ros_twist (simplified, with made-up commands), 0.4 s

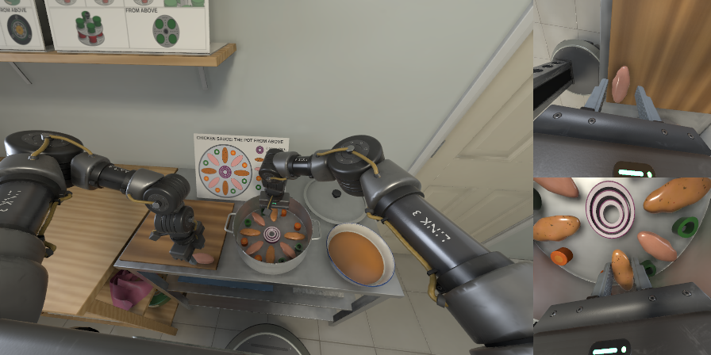R 560 23 40, 0 0 -100, -1 100 0, 32. L 363 272 61, -1 0 -100, 100 -8 -1, 48. Base. Camera 132 9 670, 71 7 -70, 10 -99 0

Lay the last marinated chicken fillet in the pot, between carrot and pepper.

right_twist: {linear: {x: 0.002, y: 0.002, z: -0.039}, angular: {x: 0.00, y: 0.00, z: 0.00}}
right_gripper: {position: 0.026}
left_twist: {linear: {x: -0.004, y: -0.006, z: -0.055}, angular: {x: 0.00, y: 0.00, z: 0.06}}
left_gripper: {position: 0.048}
cmd_vel: {linear: {x: 0.000, y: 0.000}, angular: {z: 0.000}}
